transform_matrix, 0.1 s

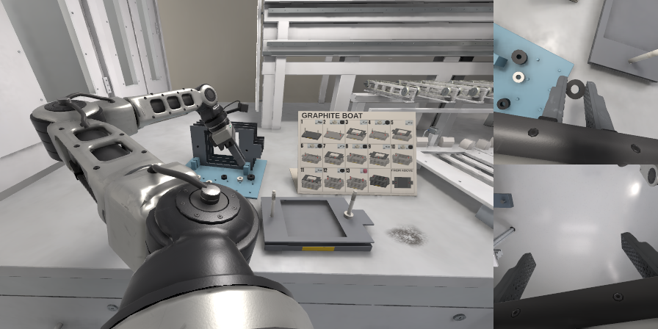R 160 -554 1023, 0 0 -100, 0 100 0, 110. L 170 634 984, 47 -8 -88, -18 -98 0, 23. Base. Head 77 28. Camera 61 89 1259, 20 86 -47, 97 -23 0
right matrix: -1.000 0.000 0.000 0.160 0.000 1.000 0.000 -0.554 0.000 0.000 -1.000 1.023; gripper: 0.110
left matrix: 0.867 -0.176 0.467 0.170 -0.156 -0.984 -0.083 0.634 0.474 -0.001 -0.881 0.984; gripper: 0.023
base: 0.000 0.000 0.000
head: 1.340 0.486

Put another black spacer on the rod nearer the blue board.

left matrix: 0.817 -0.360 0.450 0.186 -0.311 -0.933 -0.183 0.591 0.486 0.010 -0.874 0.990; gripper: 0.000
head: 1.338 0.486
